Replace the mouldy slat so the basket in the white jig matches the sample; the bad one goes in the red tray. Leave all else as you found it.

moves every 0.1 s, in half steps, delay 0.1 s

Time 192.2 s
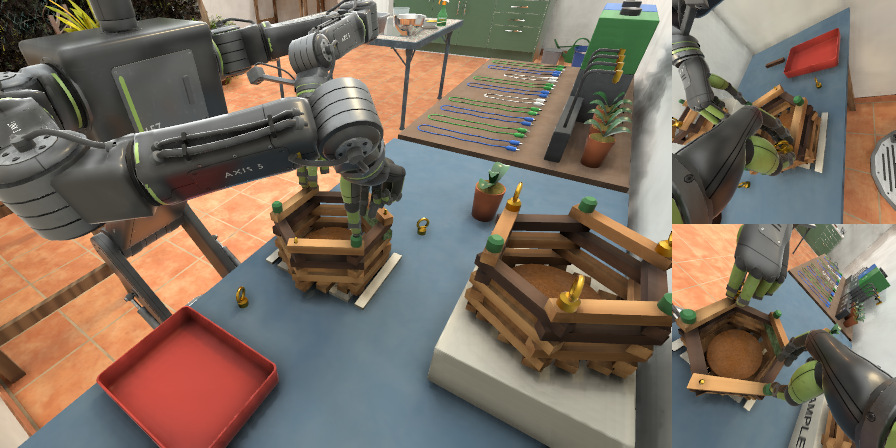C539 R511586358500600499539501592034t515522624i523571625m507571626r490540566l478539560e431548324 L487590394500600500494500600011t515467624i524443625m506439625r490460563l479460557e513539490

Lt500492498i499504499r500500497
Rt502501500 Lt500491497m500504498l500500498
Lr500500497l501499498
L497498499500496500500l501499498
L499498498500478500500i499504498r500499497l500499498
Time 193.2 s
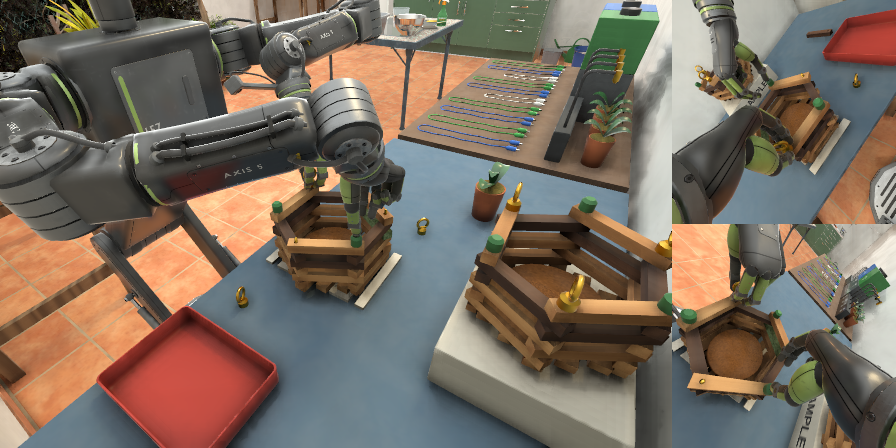C539 R511586357500600499539501592033t515523624i523571625m507571626r490540566l478539560e431548324 L487590394500600500434500575009t515466624i523443625m506440625r490458557l479458551e514536476

L503498501501408497500t502489497i499505499m500506498r500499499
L503498501501408497500r500499499e484468401
L503498501502408499500t500492497i499503499m500504498e467438408
Rt502500501 L501498502502408499500t499490497i499504499m500504498e454418417
L501498502502408499500t499489497m500505498e447420427
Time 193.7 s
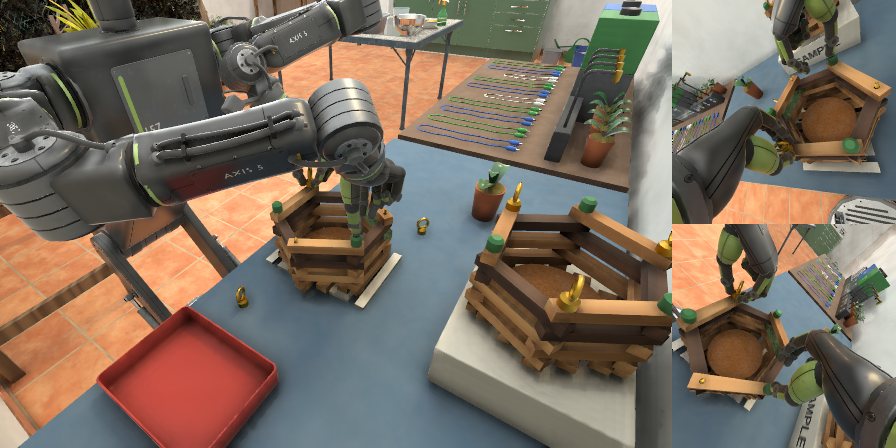C539 R511586357500600499539501592033t515523624i523571625m507571626r490540566l478539560e431548324 L487590393500600500400500498009t516466624i523444625m506440625r490457556l478458551e508522451

Rt502499501 L503498501502412499500t499487496i499505498e449438439
L502498504499426498500
L502498504499444498500
L502498504501470502500i499504499
hold
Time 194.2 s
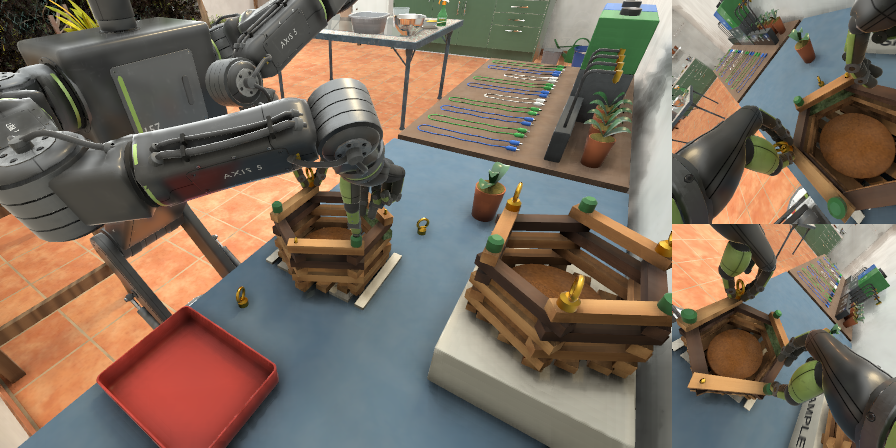C539 R511586357500600499539501592033t515523624i523571625m507571626r490540566l478539560e431548324 L488590393500600500419500442008t515466624i523445625m506440625r490457556l478458551e500515440

L499496503500500500500e494488500
Rt502498500 L499492503e489480500
L499490503e490480502
L501490502e491482504
L501490502t500492498i500502499m499505498e493486505
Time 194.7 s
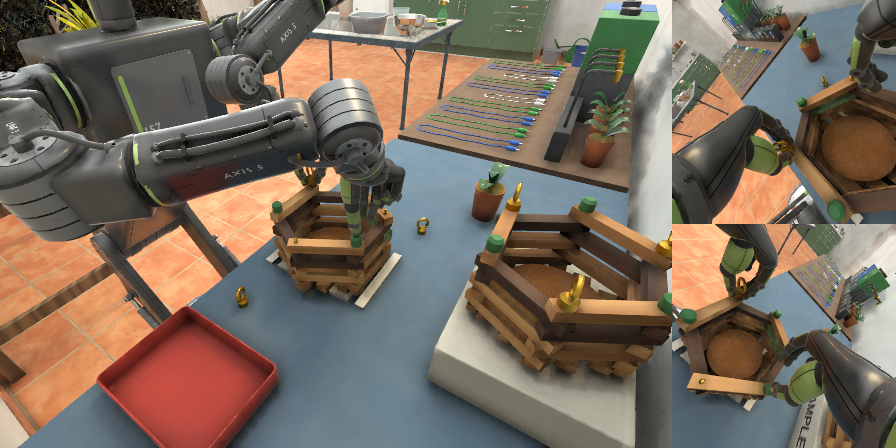C539 R511586358500600499539501592034t515522624i523571625m507571626r490540566l478539560e431548324 L488588394500600500419500441008t515465624i523444625m506439625r490457556l478458551e498511440

L498490501e497494503
Rt502499501
L500496500
hold
hold
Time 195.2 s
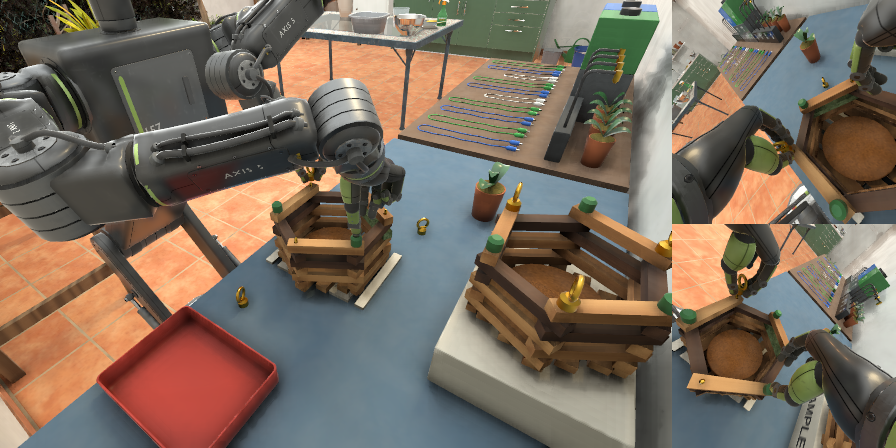C539 R511586358500600499539501592034t515522624i523571625m507571626r490540566l478539560e431548324 L488587394500600500419500442008t515465624i524444625m505439625r490457556l478458551e498510441

hold
L501486508500508500500
L508474519500520500500t501493498i499501500
L522482539500544500500t501494498e513474568
L532498558500564500500r500500501e524482602
L536504567498574501500l500500501e533502629
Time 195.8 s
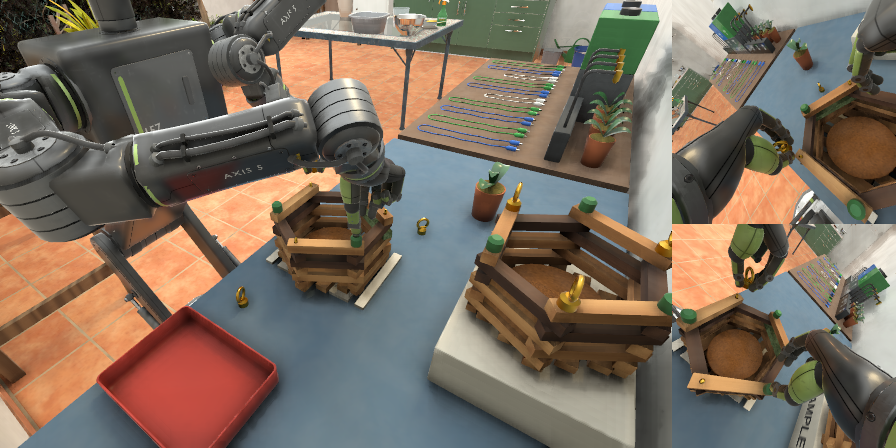C539 R511586357501600499539501592033t515523624i523571625m507571626r490540566l478539560e431548324 L491584399500600500407500463009t515465624i523444625m505440625r490457556l478458551e500506455

L536506567498576501500t500493498i500503499e531520645
L533512560500574500500t500492497r500500499e524538650
Rt501499501 L528522553500574500500t499491497m500506497l500500499e511556651
L522534545500576500500i499503498e500570644
L517546536500576500500r500499500e492588635
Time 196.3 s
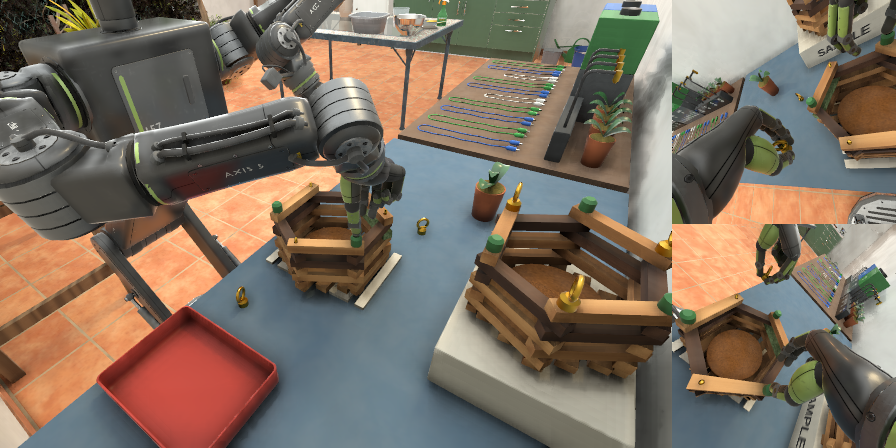C539 R511586358500600499539501592035t515522625i523571625m507571626r490540566l478539560e431548324 L501588416500600500406500534008t515465624i524444625m505439625r490457556l478458551e505518496

Rt502500500 L513558527498576501500i499503499e483606617
L511566521498576501500e474608601
L512568519499574498500e470586581
Rt502501500 L512566519497570499500
L508558514498552501500
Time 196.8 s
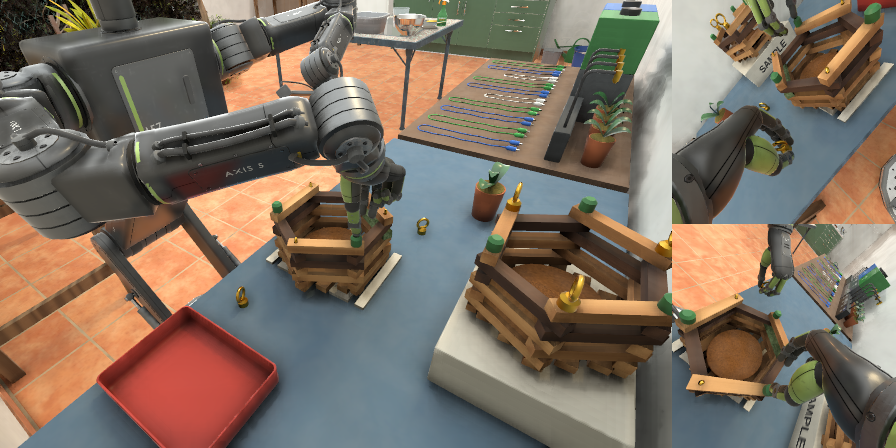C539 R511586358500600499539501592035t515521624i523571625m507571626r490540566l478539560e431548324 L505606424500600501451500587008t515465624i523445625m505439625r490457556l478458551e499541520

L505548507500530500500e496526510
L501538502500514500500e501526502
L500530500t500493499i500502500e502522499
L500516500t500495499i500501500m501506498l501500501
Rt501501501 Lr500501501
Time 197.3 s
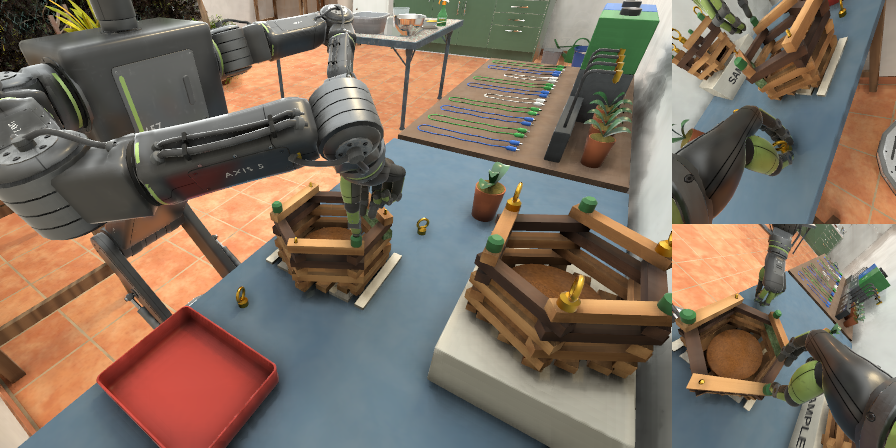C539 R511586358500600499539501592034t515522624i523571625m507571626r490540566l478539560e431548324 L506617425500600500471500596008t514466624i524444625m506440625r490457556l478458551e498547521

Lt500494498m500505498
hold
hold
L497502499
Rt501501500 L497506499
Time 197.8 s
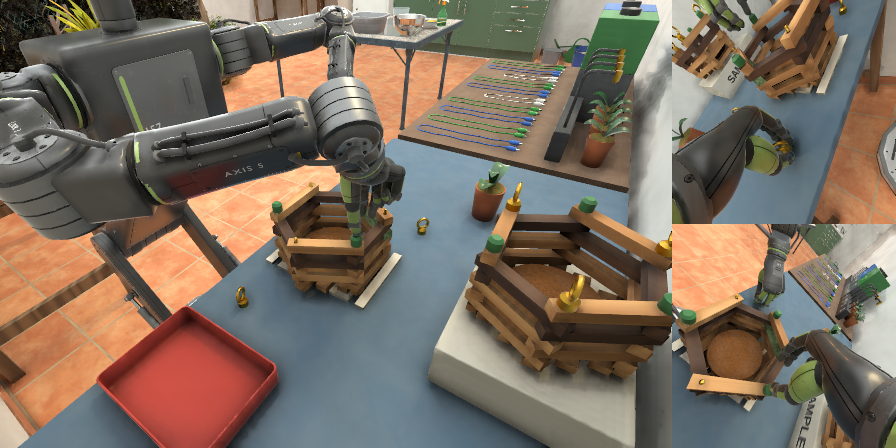C539 R511586358500600499539501592034t515522625i523571625m507571626r490540566l478539560e432548324 L506618425500600500471500596009t514466624i524444625m506440625r490458557l478458551e499547521

L499510498
L499510498
L497508499
R497498499500500500500t501501500 L497498499t500492498l500501501
Lt501492498i499502499m500506498
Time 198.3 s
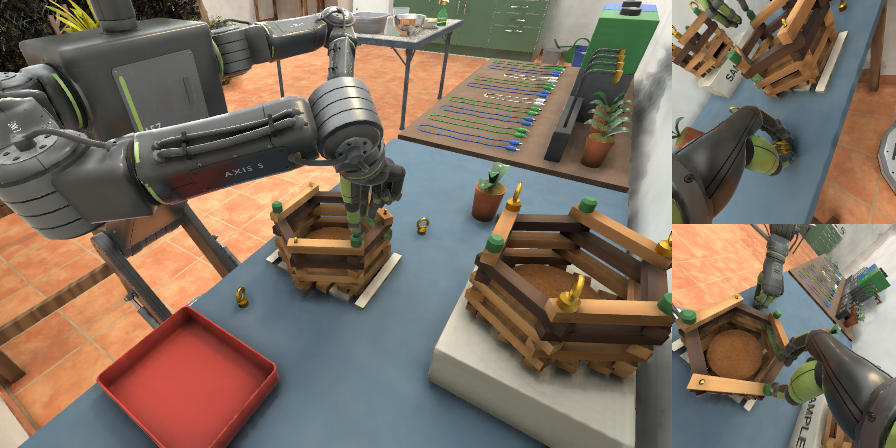C539 R511586358500600498539501592034t515523625i523571625m507571626r490540566l478539560e432548324 L506619425500600500470500596009t514466624i524445625m506440625r490458557l478458552e499547521

Lr499499499l500500499
hold
Rt499500499
hold
Rt499499500 Lt500493498m500505498
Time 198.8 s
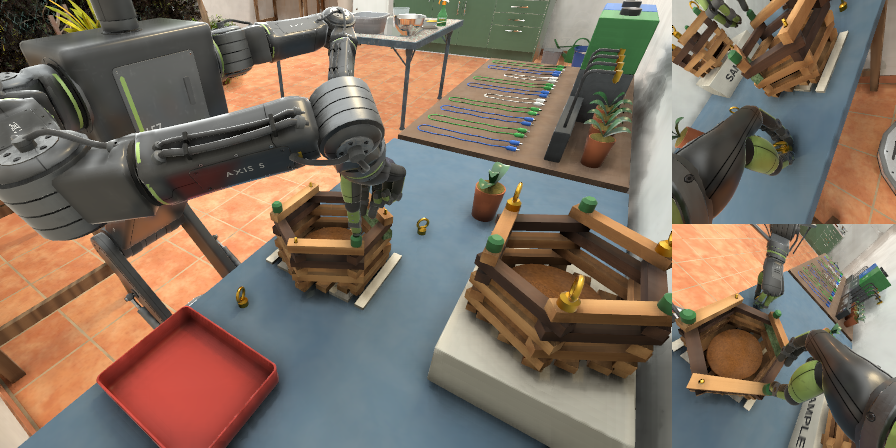C539 R511586358500600498539501592033t515523624i523571625m507571626r490540566l478539560e431548324 L506619425500600500471500596008t515466624i523445625m506440625r489457556l478458551e499547521

R497484499t500499500 Lt500497499i500501500m500502499
R496466495500498500500 Lt500501500i500499500m500499500
R489472483502476499500 Lt500503500i500497500m500497500
R478492468503448501500 L498496501t500505500i500495500m500495500
R481512469503450501500 L497482499t500512500i500486500m500488500r500502503l500501503
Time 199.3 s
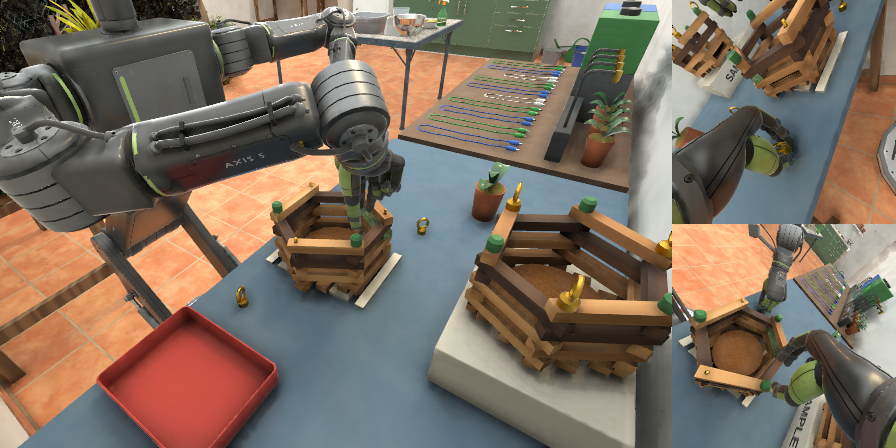C539 R509582354500600499521501598034t515522624i523571625m507571626r490540566l478539560e434547327 L506619425500600500471500596015t515469624i523442625m506437625r489457556l478458551e499547521

R488520481502468499500 L497462499t500509500m500491500r500501503
R492514490500484500500 L497446499m500496500r500502506l501502506
L498438494500498500500r500501504
L502424484500488500500r500500503l500500503
R496500500 L508410473500480500500r500500502l500500502
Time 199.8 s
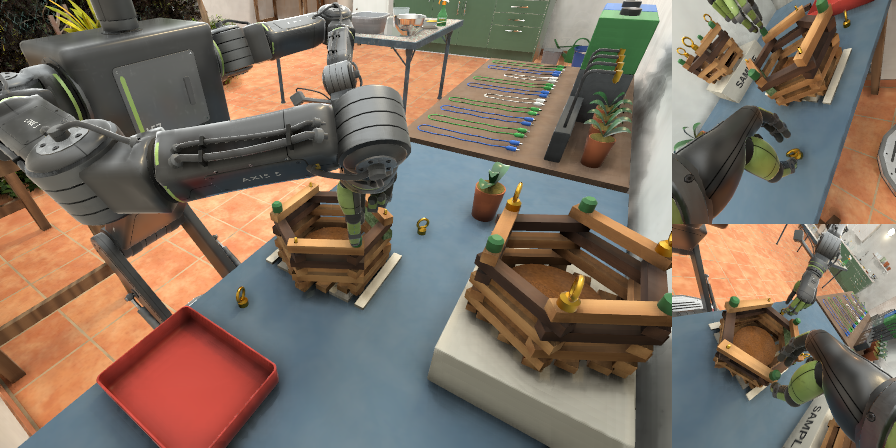C539 R507585351500600500505500600034t515522624i523571625m507571626r490540566l478539560e437548330 L507604424500600500467500594034t514478624i523429625m506429625r490459563l478461557e498544522

L511402459502474499500r500500502e526454457
L516402448502470499500e531440442
R497498499 L523426430500468500500r500500502l501500501e536440419
L530456410500468500500e541446393
L533478396502470499500r500501501
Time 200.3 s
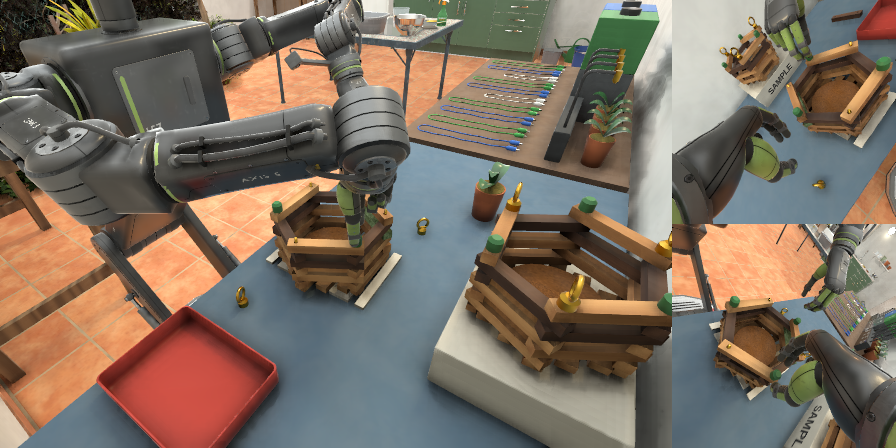C539 R507585351500600500506500600034t515522624i523571625m507571626r490540566l478539560e437548330 L513583407500600500442500581034t514478624i523429625m506429625r490459566l479461559e506529503

L534490391502472499500
L536496393499472498500
L535496395499472498500e509482378
L532496398499472498500
L531498406499474498500
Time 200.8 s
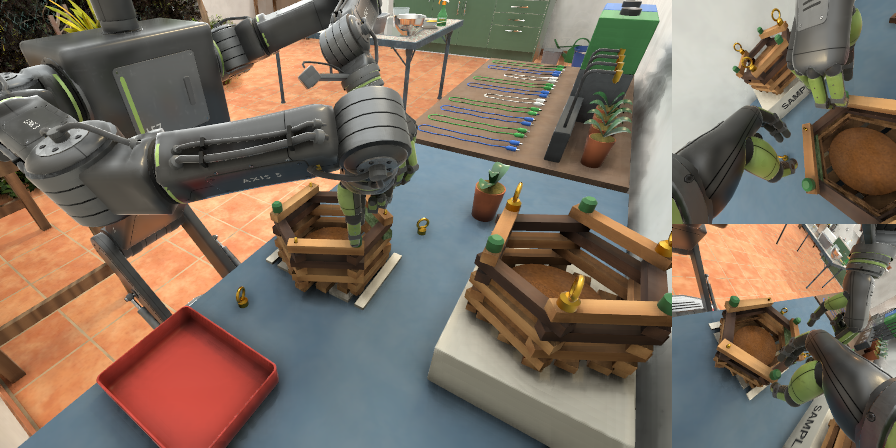C539 R507585351500600500506500600034t515522624i523571625m507571626r490540566l478539560e437548330 L523582377499600501422499563034t514478624i523429625m506429625r490460566l479461559e511523469

L523506430499482498500
L513514462499490498500
L506514487
hold
hold
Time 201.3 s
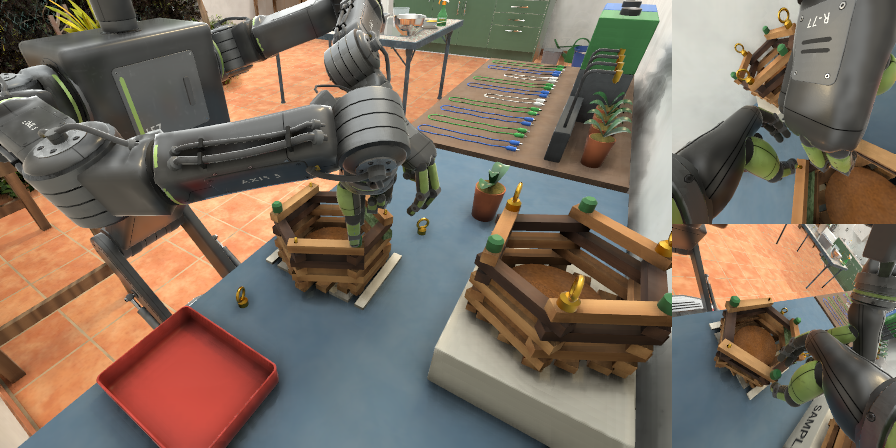C539 R507585351500600500506500600034t515522624i523571625m507571626r490540566l478539560e436548329 L527584367499600500416499555034t514478624i523429625m506429625r490460566l479461559e510525457

L499498503499500498500
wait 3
L498498501
hold
L496498502
hold
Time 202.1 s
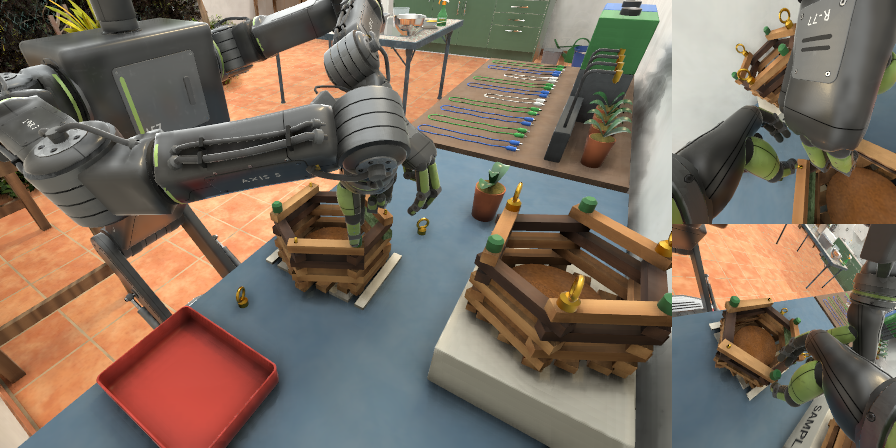C539 R507585351500600500506500600034t515522624i523571625m507571626r490540566l478539560e436548330 L527584367500600500416500555034t514478624i523429625m506429625r490460566l479461559e510525457

hold
R498510501 L500508504
R499524503 L500520506500498500500
R499532503 L500522504
R499530503t500504500i500496500m500494499 L499518503
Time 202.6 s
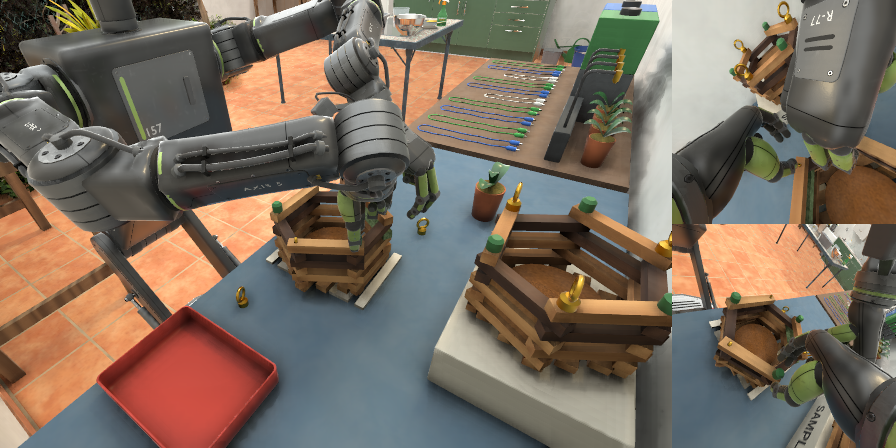C539 R508590351500600500506500600034t515522624i523571625m507571626r490540566l478539560e437550330 L527588368500600500416500554034t514478624i523429625m506429625r490460566l479461559e511527458

R496528502e501510502 L496516502e500504496
R496520500t500504500i500496500m500494500 L496516502t501499500
R497510499t500503500i500496500m500495500 L496518502
Rt500503500i500496500m500495500
Rt500503500i500495500m500495500 Lt502501501
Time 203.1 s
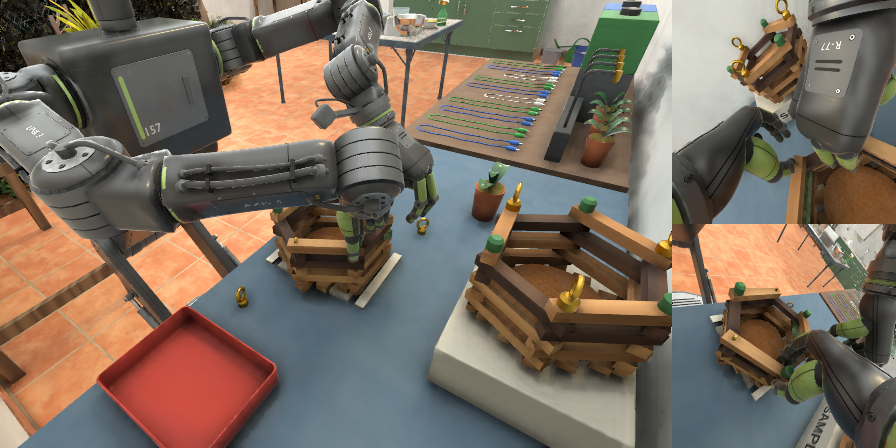C539 R507595351500600500506500600021t515528624i523565625m507562625r490540566l478539560e436552329 L527589368500600500416500554033t514477624i523429625m506429625r490460566l479461559e511527457

Rt500503500i500495500m500495500
Rt500504500i500495500m499500500 Lt503501501
Ri500495500m500501500
Rt499500500i500494500
Ri500493500
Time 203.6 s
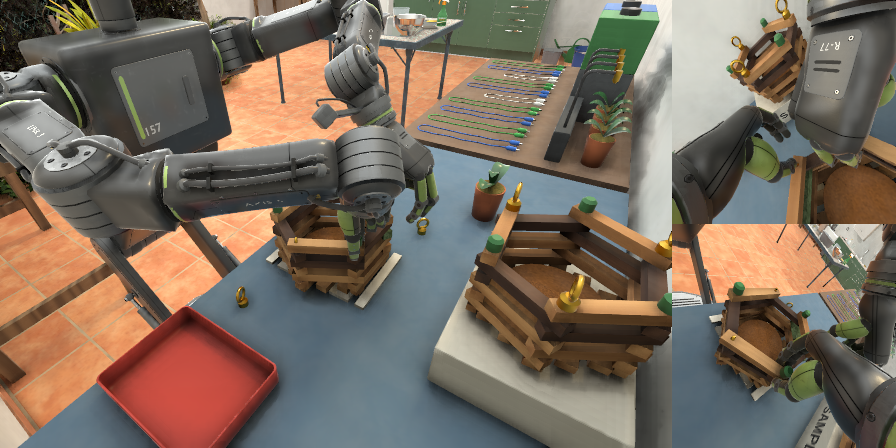C539 R507594352500600500506500600017t515529625i524560626m507561626r490540566l478539560e436552330 L527589368500600500416500554033t514477624i523429625m506429625r490460566l478461559e511527457

Ri500491499 Lt504501502
Rt500503499i499494498m500499499
Rt501514497i498490496m499494498r500500499l501500498
Rt500507500i498491498m500495500r499500500l501500500 L498518501t503502501
hold
Rt500507499m500495500r500500501
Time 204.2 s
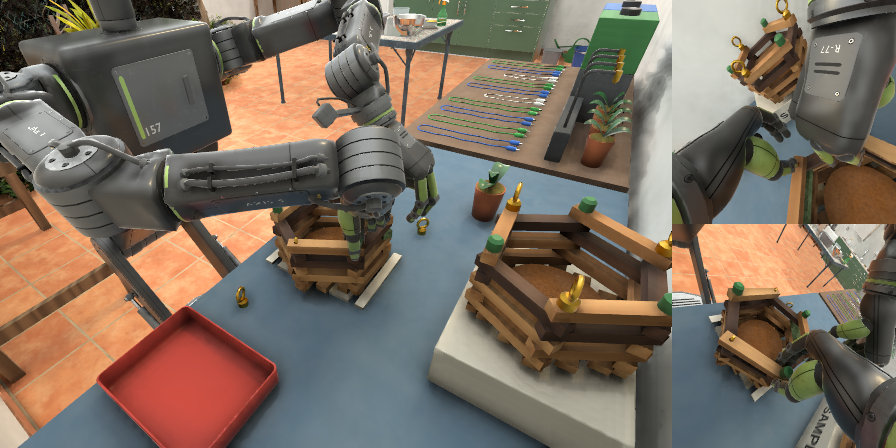C539 R508594352500600500506500600016t515529625i525559627m507559626r490540566l478539559e437552330 L527589368500600500416500554033t515477625i523429625m506429625r490460566l478461559e511527457

Rt500510499m500493499 Lt504502500
hold
Rt500511499m499492499
Rt500513498
Rt500515498 Lt503502501
Rt501515497i498490497m500493497
Rt502526492i496485495m499488494r500501498l501500498
Rt504535487i495481493m499483491r500500497l501500497
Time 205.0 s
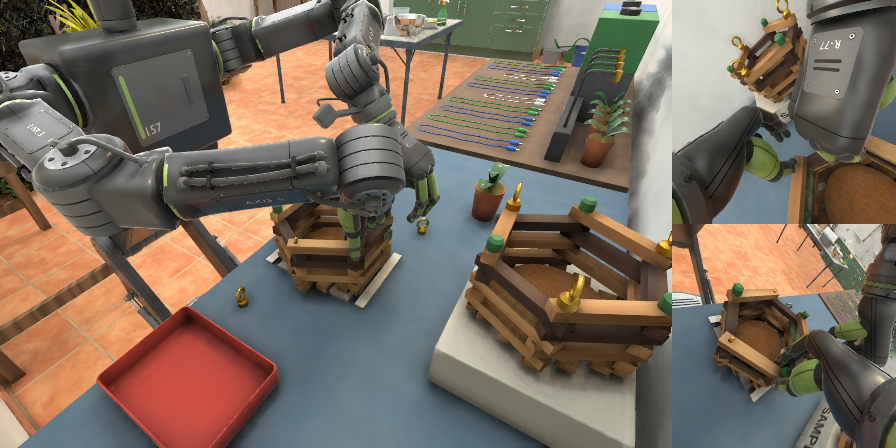C539 R508594352501600500505500600015t514528627i526558628m507558628r490540566l478539560e437552330 L527589368500600500416500554033t515478624i523429625m506429625r490460566l478461559e511527457

Rt504538485i494479492m498481490
Rm498481491r500500497l501500497
Rr500500497
R496500495l501501498
R496496495r499500497l501501498
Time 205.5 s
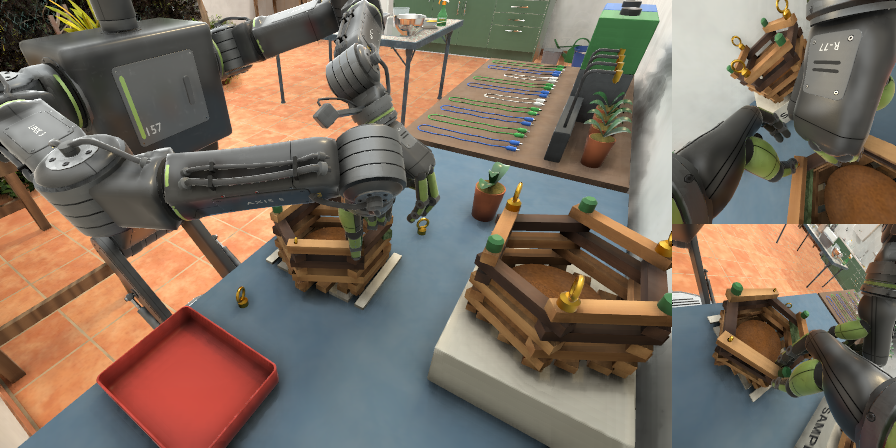C539 R508594352501600500506500600013t514530627i524558628m510557627r491539561l478540555e437552330 L527589368500600500416500554034t515478624i523429625m506429625r490460566l478461559e511527457

R496492495l500501498
R496488495r499500497l500501498
R495484493r500501498l500501498 Lt503501501
R495482493
Rr500501499l501501498
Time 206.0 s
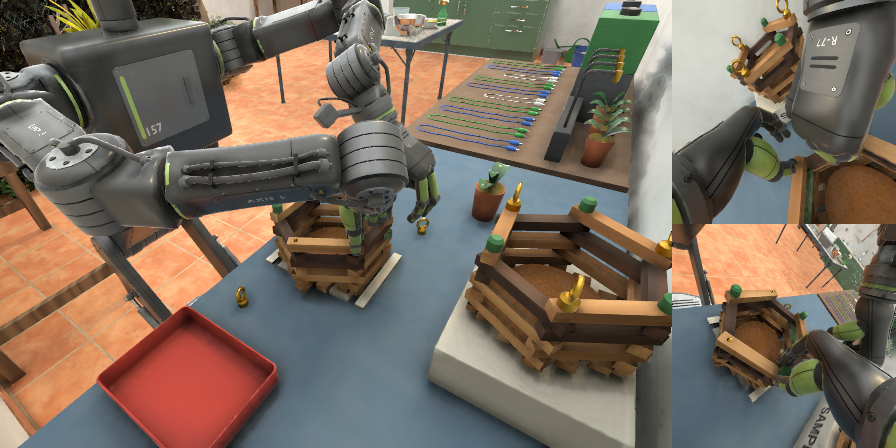C539 R508592352500600501506499600009t516533626i523557627m509557627r491540558l477541553e437551330 L527589368499600500416500554034t515478624i523429625m506429625r490460566l478461559e511527457

Rr499501499
Rr499501499
Rr499502499
hold
Ri496479492 Lt502501501
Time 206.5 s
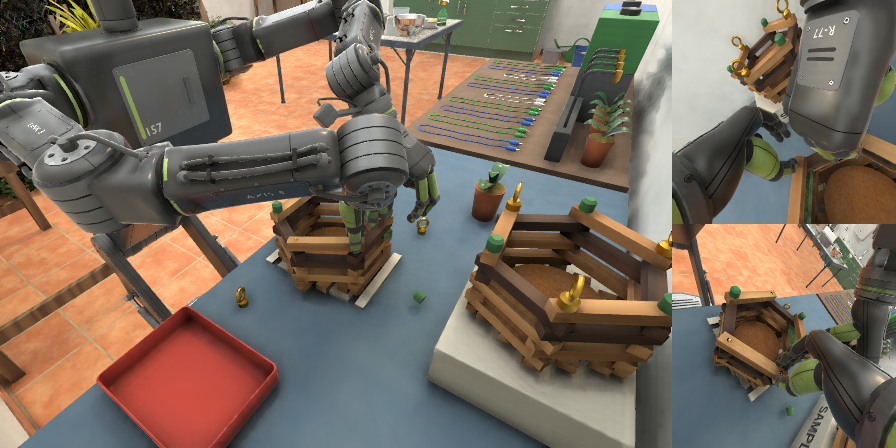C539 R508592352500600500506500600006t516535625i523556627m509556627r490541556l477542551e437551330 L527589368499600500416500554034t515478625i523429625m506429625r490460566l478461559e511527457

Ri497481492r500502500
Rt502531487
hold
Ri490483493r499501499
hold
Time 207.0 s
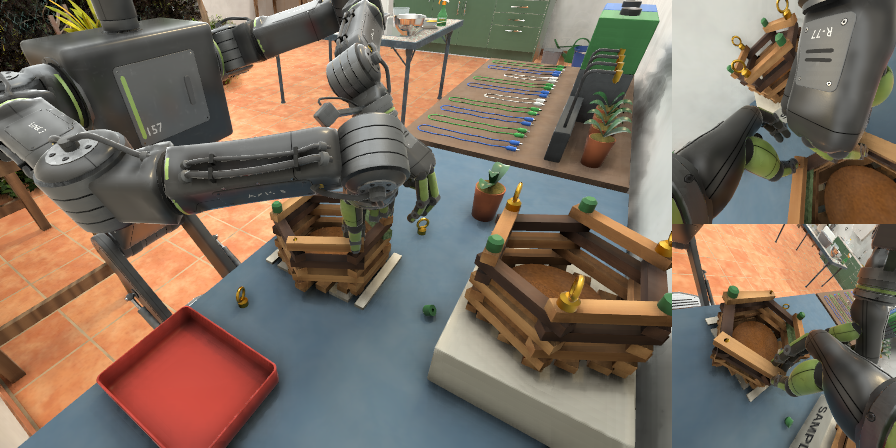C539 R508591352500600500506500600008t517533626i529555627m509555627r490543556l477542551e437551330 L527589368499600500416500554034t515478625i523429625m506429625r490460566l478461559e511527457

Ri491482493
Lt502501500
Rl501500500
hold
Ri493480492
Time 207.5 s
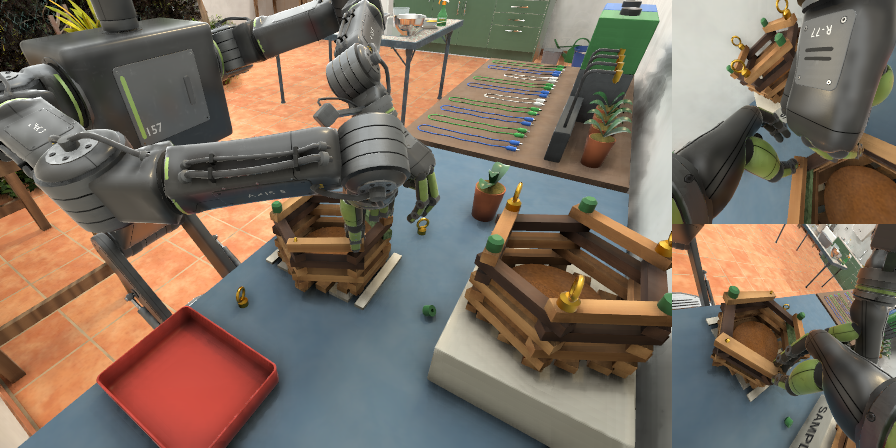C539 R508591352500600500506500600006t517535626i526556627m509555627r490543555l477542551e437551330 L527589368499600500416499554034t515478624i523429625m506429625r490460566l478461559e511527457

Ri494482493
Rt501529489i495483493m496485492
R491504495t501525491i496485494m496487493
R491506493t500523492i495484495m497487494 Lt502500500
R491508495t500522493i497485495m498487494 Lt502500501
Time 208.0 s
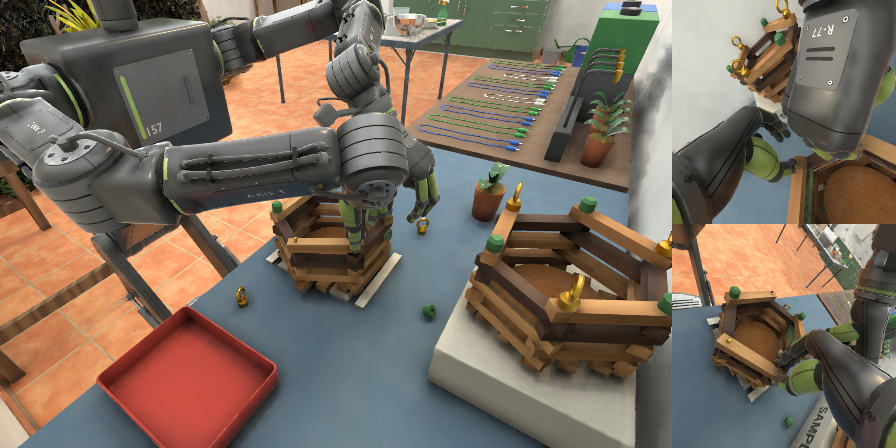C539 R508591352501600501506499600009t516533626i524558628m507557628r490543555l476542551e437551330 L527589368499600500416500554034t515478624i523429625m506429625r490460566l478461559e511527457

R493510492t501521493m499487494 Lt502500501
R493512492t500521493i496486495m498487494
R491510495t500523493i496486495m499487494
Ri496486495m499487494
Rt501522494i497487496m499488495
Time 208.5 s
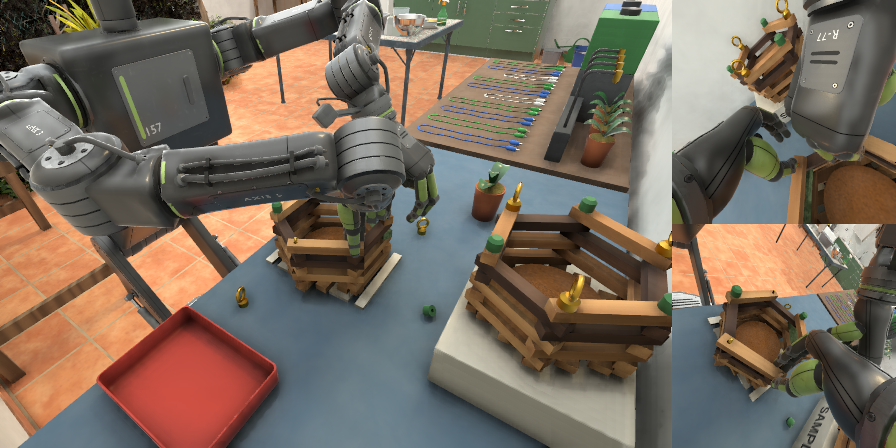C539 R508592352501600500506500600015t515529627i526558628m507558628r490543555l476542551e436552329 L527589368499600500416500554033t515477624i523429625m506429625r490460566l478461559e511527457

Rt501514496i497495498m499496496r500499503l502499502
Rt501501497i498508499m500507497r500499505l502499504
R496506495t501494498i499514499m500512498r500497507l502498506
Ri499510498m500510499r500498507l501499505
Rt500493500r500499505l501499504
Rt500497500r500500503
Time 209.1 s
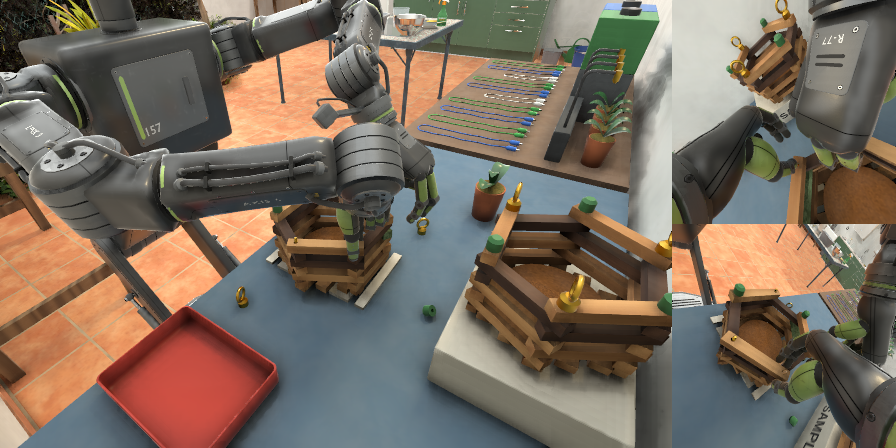C539 R507593351500600500506500600031t515524625i524571626m506570626r490540564l477539558e436552329 L527589367500600500416500554034t514478624i523429625m506429625r490460566l478461559e511527457

Rr500500502l501500501
hold
Lt504500501
Rl501500500 L498516501
L498510501
L498504501
L496500502
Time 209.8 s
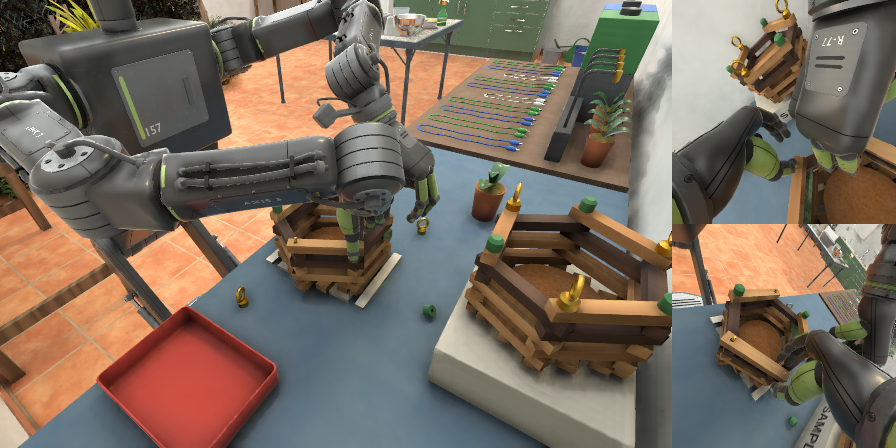C539 R507594351500600500506500600034t515522625i524571625m506571626r490540566l478539560e436552329 L527589368499600500416499554034t515478625i523429625m506429625r490460566l478461559e511527457

L496494502t503499500
L496488502
L496486502
Lt499500499
Lt498500499
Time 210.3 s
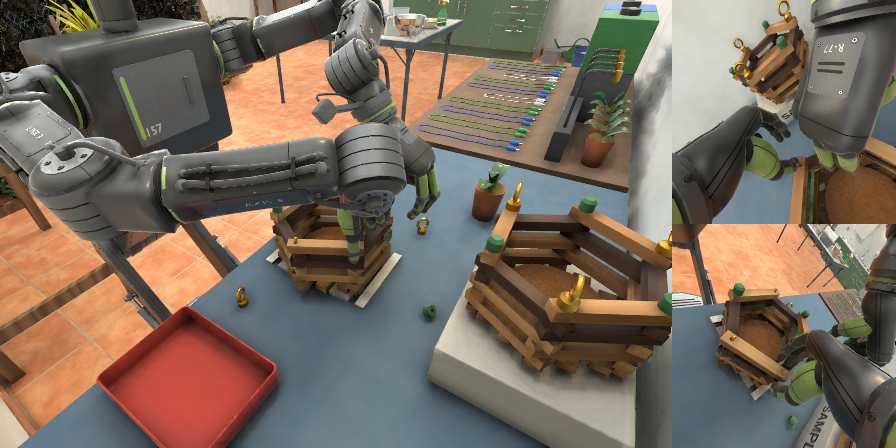C539 R507593351500600500506500600034t515522625i524571625m506571626r490540566l479539559e436552329 L527587368500600500416500554033t518477625i523429625m506429625r490460566l479461559e511526458

Lt497500500
hold
R496492502 L497498499
R496474502
R501458497
R511454491500504494500
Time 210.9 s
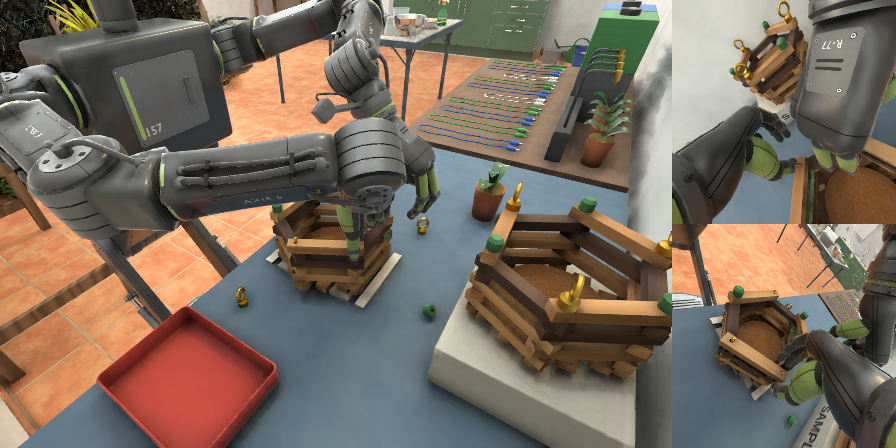C539 R507590351500600500506500600034t515522625i524571625m506571626r490540566l479539559e436549329 L527587368500600500416500554033t515477625i523429625m506429625r490460566l479461559e511526458

R525464481499510487500 L497494503500504500500
R539482469498514484500 L492484512500516500500
R546502464495518478500 L485480521500534500500
R546518469496520474500e492508490 L477486533500554500500e508506563
R539532473494518470500 L472490542498568501500e509514576
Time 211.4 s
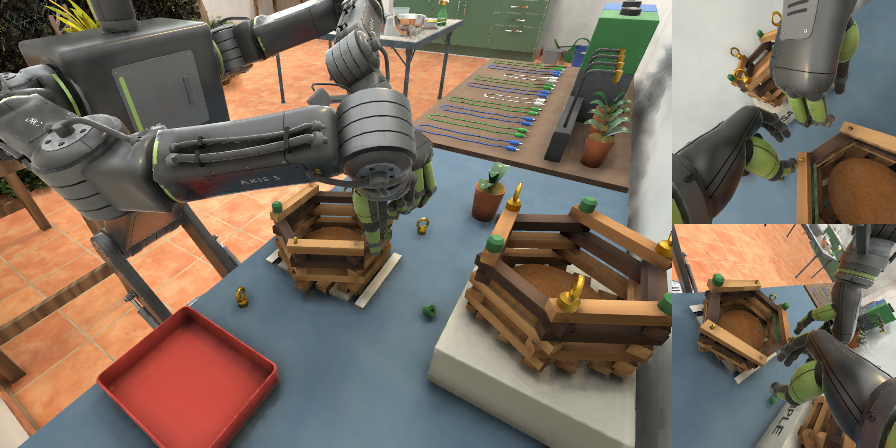C539 R518585344515599497518500598034t515522625i524571625m506571626r490540566l479539559e437548330 L525584371500600501428500569033t515477625i523429625m506429625r490460566l479461559e512526467

R526546483492514469500 L469492545498574501500e507522577
R512554493492512471500 L469492545498576501500
R504548500494510474500 L469494545500576500500
R503534501494508481500 L469494545500576500500
R498518501 L469496545499574503500
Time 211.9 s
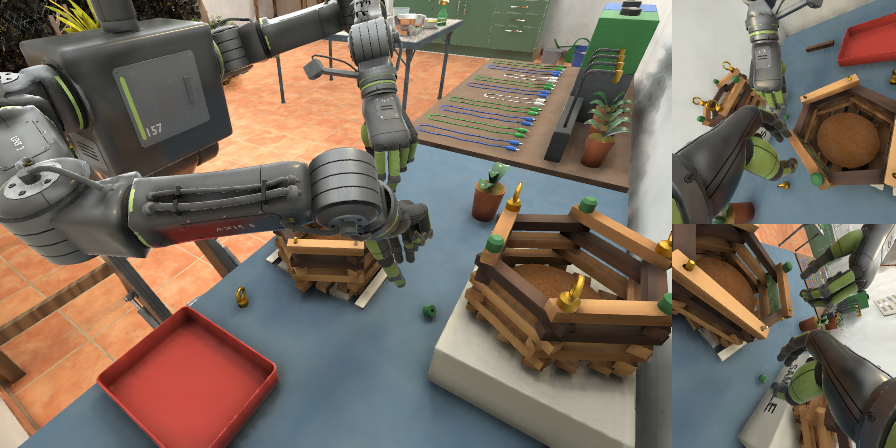C539 R525597340538592488530500595034t515522625i524571625m506571626r490540566l479539559e427557321 L517583383501600500490500599033t515477625i523429625m506429625r490460566l479461559e513533484

L472496542499570503500
L479496532501554502500e502518506
R498498501 L483496522501536502500
L489496511501518502500
hold
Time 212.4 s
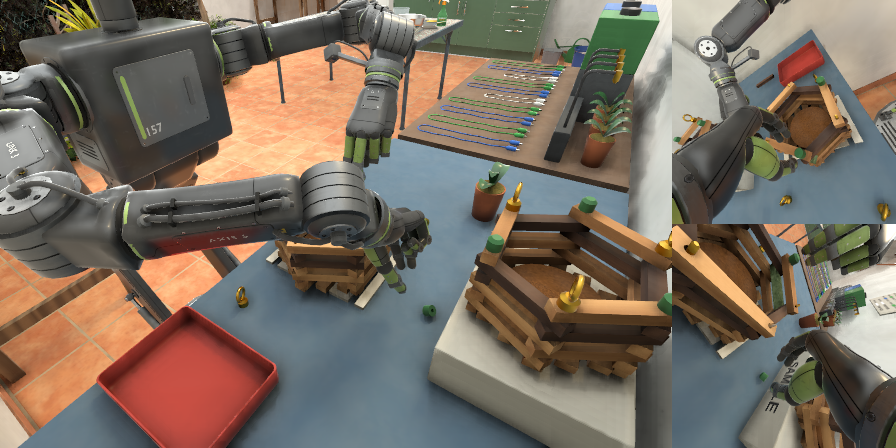C539 R525599340540591487531501595034t515522625i524571625m506571626r490540566l479539559e427558321 L511582392500600499539501592033t515477625i523429625m506429625r490460566l479461559e513539488

L497498499500500500500
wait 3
Rt500498500i499503501m500499499
Rt500490501i498513502m499487491
Rt500478501i496524501m499478475
Rt500471499i493528498m500476461
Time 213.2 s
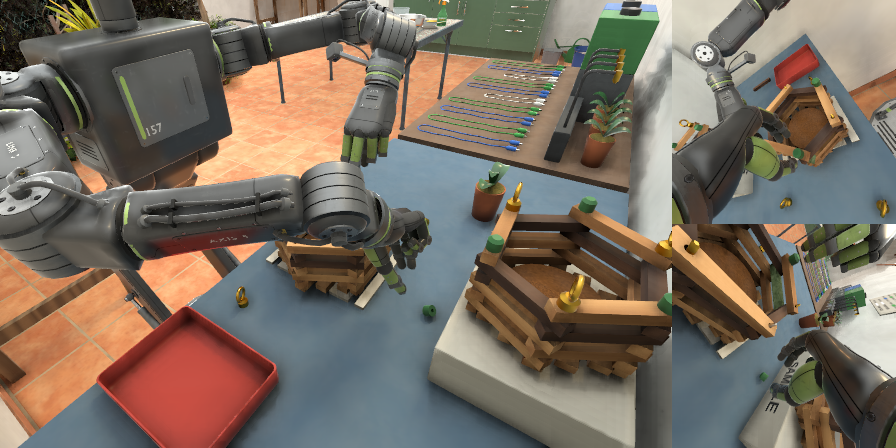C539 R525599340540591487531501595040t515516625i522580627m506562619r490540566l479539559e427558321 L511582392500600499539501592033t515477625i523429625m506429625r490460566l479461559e513539487

Rt501476497i496520496m499488464
Rm501495480
Ri497504499m501498492
Rt500498500i498501500m501500495
hold
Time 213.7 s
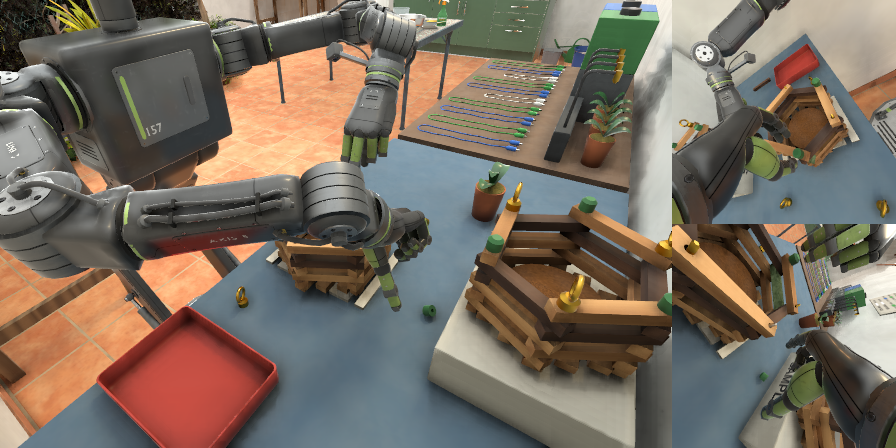C539 R525599340540591487531501595072t516488623i516606624m506543578r490540566l479539559e427558321 L511582392500600499539501592033t515477625i523429625m506429625r490460566l479461559e513539487

Rt500513502i500487502
Rt500512502i500488502m500500499
Rt500514501i500486501
Ri500489500
Rt500503498i500490499
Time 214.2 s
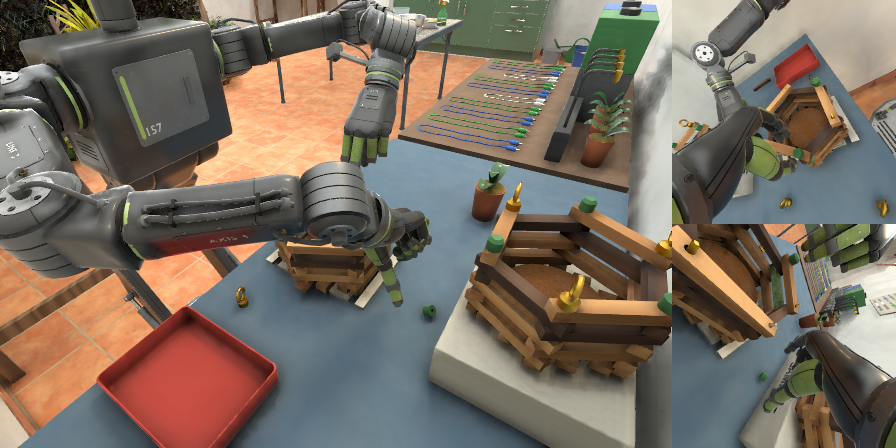C539 R525599340540591487531501595050t515503627i516590626m506544574r490540566l479539559e427558321 L511582392500600499539501592033t515477625i523429625m506429625r490460566l479461559e513539487

Rt499503498i499490499
Rt499509500i499488500
Rt500512500i500490500
Rt500511500i500495500
Rt500510500i500497500
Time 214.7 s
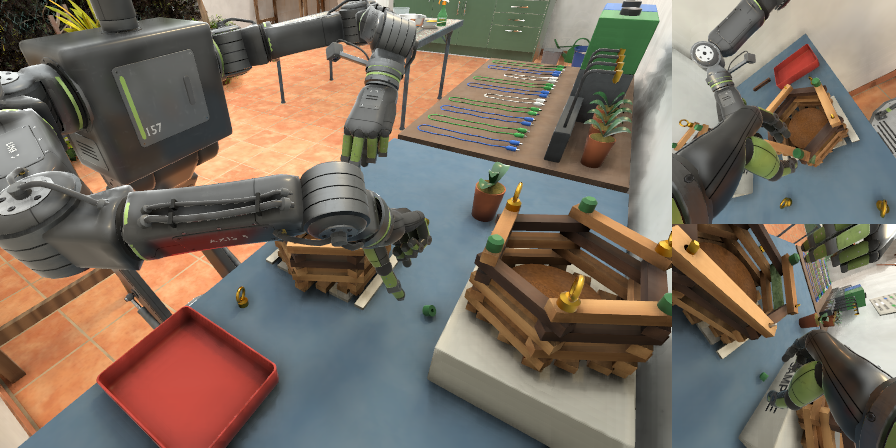C539 R525599340540591487531501595030t515514625i515573625m506544574r490540566l479539559e427558321 L511582392500600499539501592033t515477625i523429625m506429625r490460566l479461559e513539487

Rt500499500i500497500
Rt501503499i501492499m500500498r500500498l500500499
Rt500501500i500499500m499500500r500500499l501500500
Rt500507499i500496499m500500499r500500499l500500499
Rt500503500i499503500m500500501r500500501l500500501
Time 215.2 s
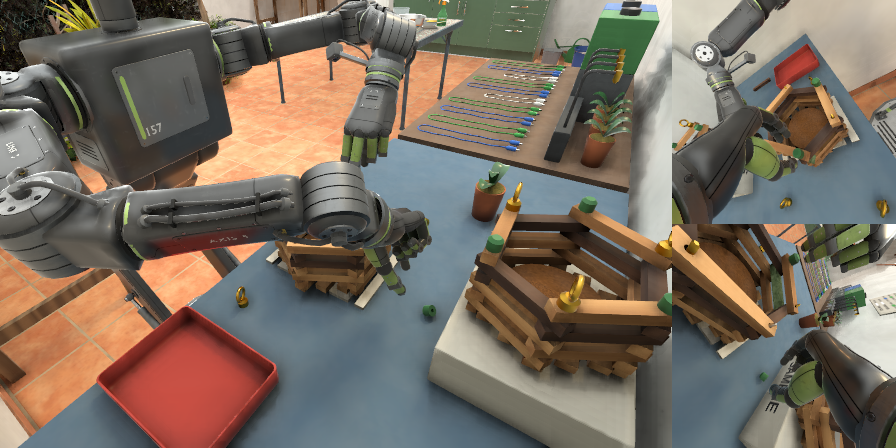C539 R525599340540591487531501595021t515520624i516569625m506543573r490540565l479539559e427558321 L511582392500600499539501592033t515477625i523429625m506429625r490460566l479461559e513539487

Rt500503500i500498500l500500501
R498500501501500497500t500500501i500503501
R507512501500504494500
R514522503496506491500
R519528503495508489500
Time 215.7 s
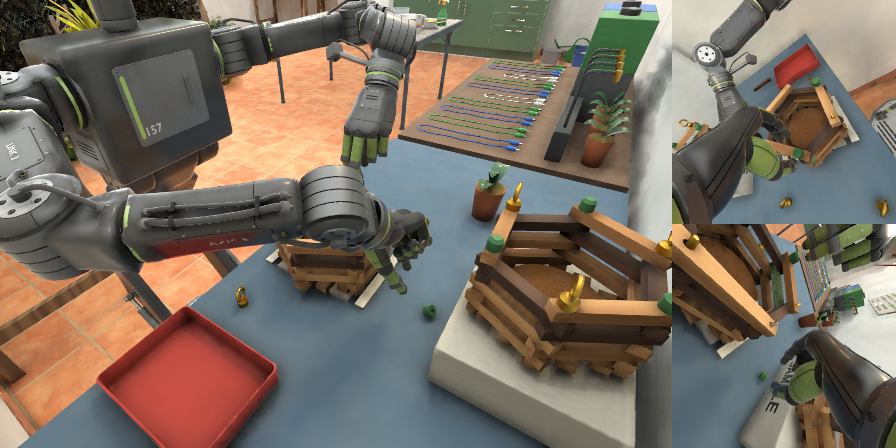C539 R526601340542590486533500595020t515523625i515571626m506543574r490540566l479539560e427560321 L511582392500600499539501592033t515477625i523429625m506429625r490460566l479461559e513539487

R520530503497510486500
R518530501497508486500
R517528500495508487500
R515526500495508487500
R513524501495506487500
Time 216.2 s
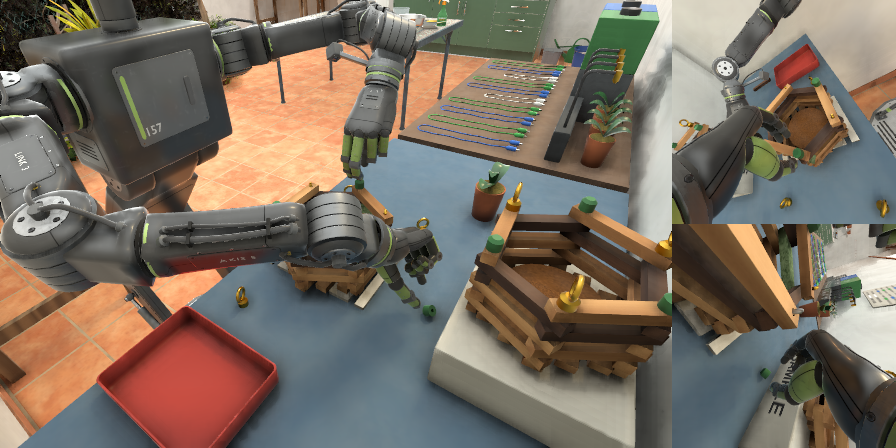C539 R533609340551583478540500592020t515523625i515571626m506543574r490540566l479539560e426566322 L511582392500600499539501592033t515477625i523429625m506429625r490460566l479461559e513539487

R513522499495506489500
R510516498496504491500
R502508499
R498500501499502498500
hold
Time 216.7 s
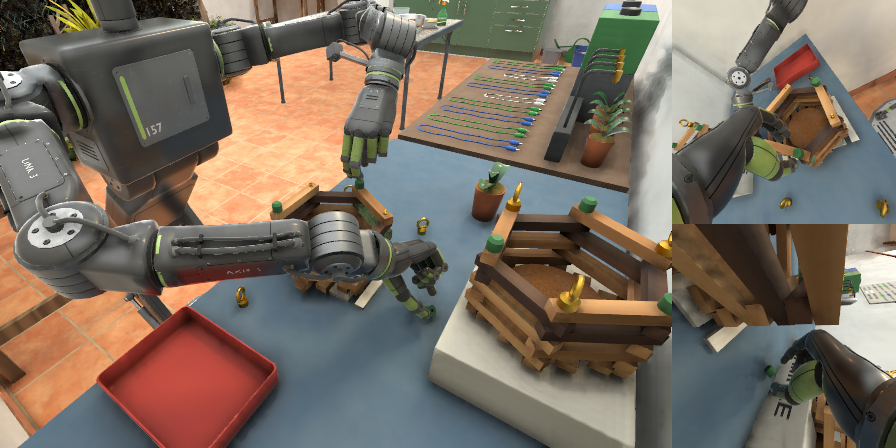C539 R536614340556579474543500590020t515523625i515571626m506543574r490540566l479539560e426569323 L511582392500600499539501592033t515477625i523429625m506429625r490460566l479461559e513539487

hold
hold
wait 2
R497504499500502500500
R499512498
R502516499500504500500e507502506
